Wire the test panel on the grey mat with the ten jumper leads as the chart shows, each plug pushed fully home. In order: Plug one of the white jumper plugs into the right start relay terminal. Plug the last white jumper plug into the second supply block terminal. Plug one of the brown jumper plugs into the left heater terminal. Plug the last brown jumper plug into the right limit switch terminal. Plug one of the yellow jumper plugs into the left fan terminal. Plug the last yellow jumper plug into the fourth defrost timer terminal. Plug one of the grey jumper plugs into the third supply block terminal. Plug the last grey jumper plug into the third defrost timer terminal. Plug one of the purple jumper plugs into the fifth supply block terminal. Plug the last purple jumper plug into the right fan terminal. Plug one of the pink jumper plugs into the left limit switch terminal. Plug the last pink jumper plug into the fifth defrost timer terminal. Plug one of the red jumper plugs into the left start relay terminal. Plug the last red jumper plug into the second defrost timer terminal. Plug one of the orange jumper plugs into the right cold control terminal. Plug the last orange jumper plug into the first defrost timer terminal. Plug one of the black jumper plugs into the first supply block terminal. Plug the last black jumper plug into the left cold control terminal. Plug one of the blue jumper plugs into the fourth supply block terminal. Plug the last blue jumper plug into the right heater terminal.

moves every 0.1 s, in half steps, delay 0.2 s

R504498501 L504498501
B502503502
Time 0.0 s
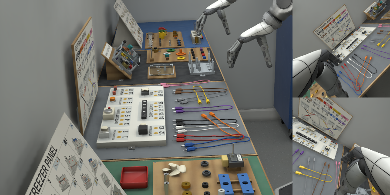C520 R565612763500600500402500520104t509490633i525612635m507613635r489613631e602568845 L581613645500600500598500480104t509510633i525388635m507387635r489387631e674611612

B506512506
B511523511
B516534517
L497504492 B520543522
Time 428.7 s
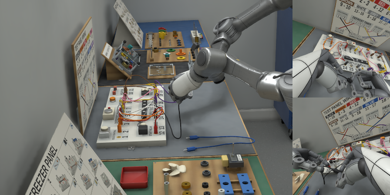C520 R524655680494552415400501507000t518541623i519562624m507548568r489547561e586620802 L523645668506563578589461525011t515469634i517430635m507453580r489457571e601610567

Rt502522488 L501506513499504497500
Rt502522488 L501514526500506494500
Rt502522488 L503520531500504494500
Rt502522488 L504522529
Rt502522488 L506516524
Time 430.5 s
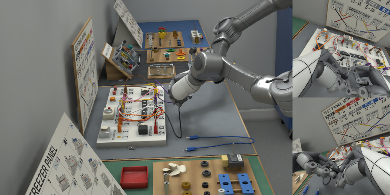C520 R524655681494552415400501507000t518541623i519562624m507548568r489547561e586620802 L524651676510562577588458522011t515469634i517431635m506453580r489457571e598615573

Rt502522488
Rt502522488 Lm500499500
Rt502522488
Rt502522488
Rt502522488
Rt502522488
Rt502522488
Rt502522488 Lm501500501
Rt502522488
Rt502522488 Lm500501500
Rt502522488
Rt502522488
Rt501522488
Rt501522488
Rt501522488
Rt501522488
Rt501522488
Rt501522488
Rt501522488
Rt501522488
Rt501522488 Lm499500500
Rt501522488
Rt501522488
Rt501522488
Rt501522488 Lm500499499
Rt501522488
Rt501522488
Rt501522488 Lm501500500
Rt501522488
Rt501522488 Lm500501501
Rt501522488
Rt501522488
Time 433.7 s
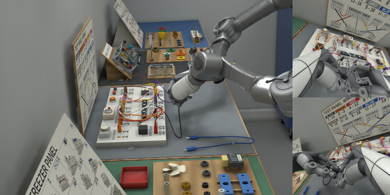C520 R524655681494552415400501507000t518541623i519562624m507548568r489547561e586620802 L524651676510562577588458522011t515469634i517431635m507453581r489457571e598615573

Rt501522488
Rt501522488
Rt501522488
Rt501522488
Rt501522488
Rt501522488
Rt501522488 Lm500500499
Rt501522488 Lt501498500i500502500
Rt501522488 Lt501495500i500504500
Rt501522488 Li500505500
Rt501522488 Lt500496500i500505500m500500501
Rt501522488 Lt501496500i501505500
Rt501522488 Lt501496500i501505500
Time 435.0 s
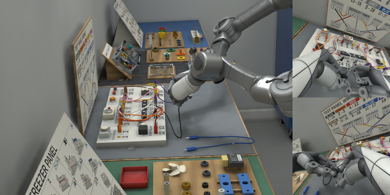C520 R524655681494552415400501507000t518541623i519562624m507548568r489547561e586620802 L524651676510562577588458522004t516464634i517435636m507453580r489457571e598615573

Rt501522488 Lt501491498i502509497m500500499r500500499
Rt501522488 Lt503477491i504524490m500500497r500500497
Rt501522488 Lt505464483i507536481m500500496
Rt501522488 Lt505463482i507537480r500500497
Rt501522488 Lt505463482m500500497r500500497
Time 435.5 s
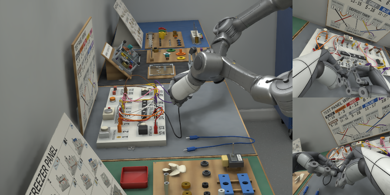C520 R524655681494552415400501507000t518541623i519562624m507548568r489547561e586620802 L524651676510562577588458522000t517462634i518439636m507453579r489457570e598615573

Rt501522488 Lt505463482m500500497r500500497
Rt501522488i504481490 Lt505463481m500500497r500500497
Rt501522488 Lt505463481m500500497r500499497
Rt501522488 Lt505463481m500500497r500499497
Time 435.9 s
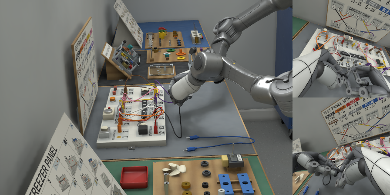C520 R524655681494552415400501507000t518541623i519562624m507548568r489547561e586620802 L524651676510563577588458523000t517461634i518439636m507452575r489457566e598615573

Rt501522488 Lt505463482i508537479m500500497r500499497
Rt501522488 Lt505463482m500500497
Rt500515493i503487494 Lt505463481m500500497r500499498
Rt500504499i501497499 Lt505463481i508537479m500499497r500498499
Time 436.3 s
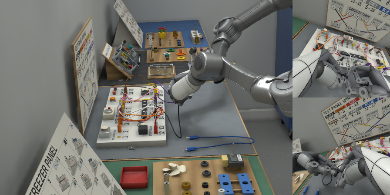C520 R524655681494552415400501507000t518541623i519562624m507548568r489547561e586620802 L524651676510563577588458523000t517461634i517439636m507452571r489455562e598615573

Rt500499500i499500500 Lt505463481
Ri499501500 Lt505463481
Rt500499500 Lt505463482
Ri500502500 Lt505463482
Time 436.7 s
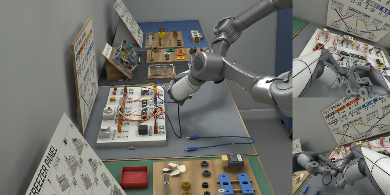C520 R524655681494552415400501507000t518540623i519562624m507548568r489547561e586620802 L524651676510563577588458523000t517460634i517439636m507451568r489454560e598615573

Rt499497500i499504500 Lt505463482
Rt499491499i499508499m500499504r500498504 Lt505463482
Rt498489499i499508500m500498508r500499506 Lt505463482
Rt499494499i500504500m500498508r500499506 Lt505463481
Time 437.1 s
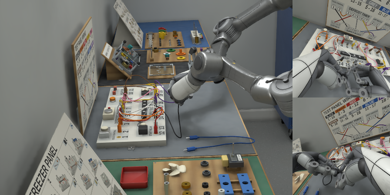C520 R524655681494552415400501507002t518538623i519565624m507548568r489547561e586620802 L524651676510563577588458522000t517460634i517439636m507451568r489453560e598615573

Rt500499500m499500507r500499505 Lt505463481
Ri500499500r500498504 Lt505463481
R503496503m500501503r500499503 Lt505463481
R504494512 L501496498t505463482
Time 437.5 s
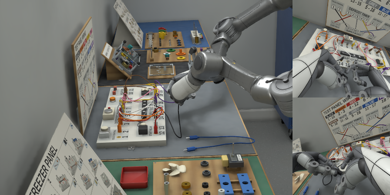C520 R524655680494552415400501507013t516530622i518572624m507546577r489545568e586620802 L524651676510562577588458522000t517460634i517439636m507451568r489453560e598615573

R503490525r500500501 L498490495498502499500t505463482
R505484543 L488476487492506499500t505463482
R508476552499500502500 L471464476483512500500t505463482
R511470543503502503500 L443458463471518502500t505463482
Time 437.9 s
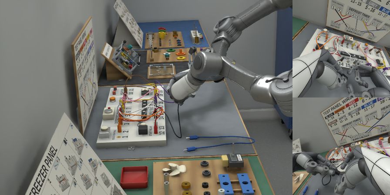C520 R525654683494552415400501507013t516530622i518571624m507547580r489544571e587619804 L524651675511563577588458522000t517460634i517439636m507451568r489453560e597614572

R515466523506504507500e496470522 L420460452464524505500t505463482
R521460502509506510500 L404466448460530508500t505463482
R525452484514506514500 L400476447459532512500t505463482
R530446471517508517500 L400486449459534518500t505463482
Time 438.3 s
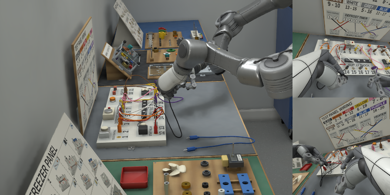C520 R527648692491554416400498509013t516530622i518571624m507547580r489544571e589614812 L512644667519576562591463518000t517460634i517439636m507451568r489453560e586599573

R533444464517510522500e459486461 L402496449460534521500t505463482e449460549
R536446456519508524500 L405508453462534526500t505463482e458474548
R535452453517506524500 L412518456465534529500t505463482
R532460455513506522500 L421532461469536531500t504463482
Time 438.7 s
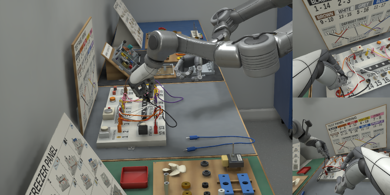C520 R532637687479561424402484514012t516530622i518571624m507547580r489544571e583610808 L490642654522592531597476503000t517460634i517439636m507451568r489453560e574587582

R528472461512504520500 L434542466474532529500t504463482
R523484468509504516500 L454548476482524523500t504463482
R518494475505502510500e488508465 L473550487489516517500t504463482
R512504485502500505500 L487546495494508510500t504463482
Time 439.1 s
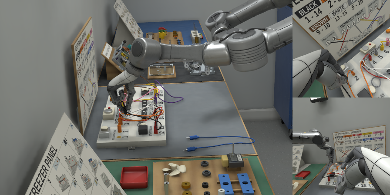C520 R538629678465564432407466516012t516530622i518571624m507547580r489544571e576612796 L471648644508600505598494480000t517460634i517439636m507451568r489453560e569587590

R507508494 L496538499t504463482
L502522501t504463482
Lt505463481
R502498501 Lt505463481
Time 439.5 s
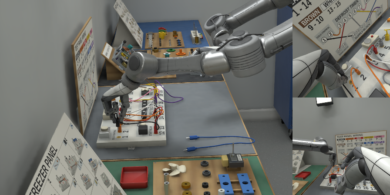C520 R540630675461564434409461516012t516530622i518571624m507547580r489544571e575614791 L466658641501600500596499473000t517460634i517439636m507451568r489453560e568592594

Lt505463481
Lt505463481
Rt499496504i499507506 Lt505463481
Rt497484511i498521512 Lt505463482
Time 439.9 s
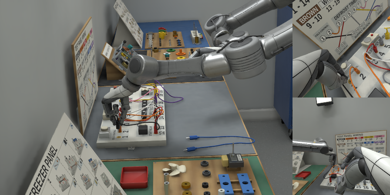C520 R540630675461564434409462516012t516530622i518571624m507547580r489544571e575614791 L466659641500600500596500473000t517460634i517439636m507451568r489453560e569593594

Rt494469511i498531510 Lt505463482
Rt494466505i500530503 Lt505463481
Lt505463481
Ri501507498 Lt505463481
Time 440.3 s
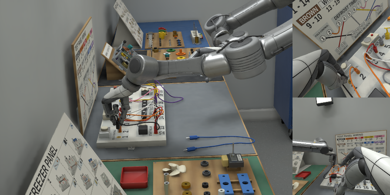C520 R540630675461564434409462516051t511507635i515600636m507547580r489544571e575614791 L466659641500600500596500473000t517460634i517439636m507451568r489453560e569593594

Lt505463482
Lt505463482
Rt500499500i500504499 L502502501503500499500t505463481
L501512498504500495500t505463481
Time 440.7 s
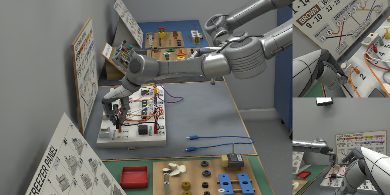C520 R540630675461564434409462516071t509491633i517608636m507547580r489544571e575614791 L466659641500600500596500473000t517460634i517439636m507451568r489453560e569593594

L501518496507500492500t505463481
L503514499t505463482
L504510500t505463482
L504508501t505463481
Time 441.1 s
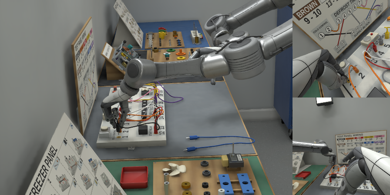C520 R540630675461564434409462516073t509490633i516612634m507547580r489544571e575614791 L466662641504600504596497473000t517460634i517439636m507451568r489453560e568594595

L504506501t505463481
L502506501t505463482
L502506501t505463482
Lt505463481
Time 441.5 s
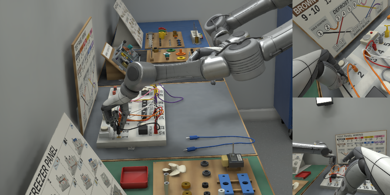C520 R540630675461564434409462516074t509490633i516612634m507547580r489544571e575614791 L466664641504600504596497473000t517460634i517439636m507451568r489453560e568595596

Lt505463481
Lt505463481
Lt505463482
L504504500t505463482
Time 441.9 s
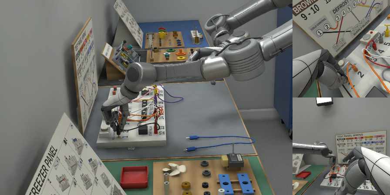C520 R540630675461564434409462516074t509490633i516612634m507547580r489544571e575614791 L466664641504600504596497473000t517460634i517439636m507451568r489453560e568595596

L505508498505500504500t505463482
L506512496509500505500t505463482
L505516498t505463482
L504516500t505463482
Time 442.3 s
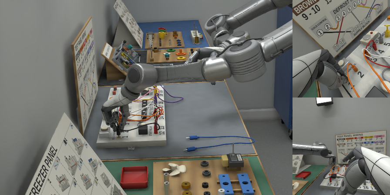C520 R540630675461564434409462516074t509490633i516612634m507547580r489544571e575614791 L467665641502600506596499473000t517460634i517439636m507451568r489453560e569596595

L504518501t505463482
L504520501t505463482
Lt505463482
Lt505463482
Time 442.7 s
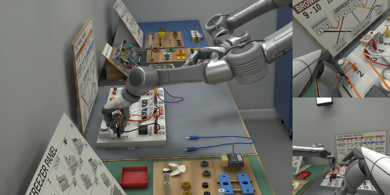C520 R540630675461564434409461516074t509490633i516612634m507547580r489544571e575614791 L466666641501600508596501473000t517460634i517439636m507451568r489453560e570597595

Lt505463481
Lt505463481
Lt505463482
Lt505463482
L504508500t504465483i507536480
L504502500t502477491i504524489m500500502r500501503
L504498500t500496498i501504497m500501506r500501506
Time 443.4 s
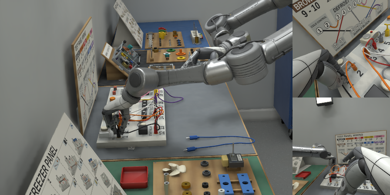C520 R540630675461564434409462516074t509490633i516612634m507547580r489544571e575614791 L466667641501600508596501473000t517460634i517439636m507451568r489453560e570598595

L504498501t498508500i498492499m500502511r500503509
L506496502t499509500i497492499r500502508
L505492504t498509500i497492500m500501504
L505486508t500504501i499497501m500500502
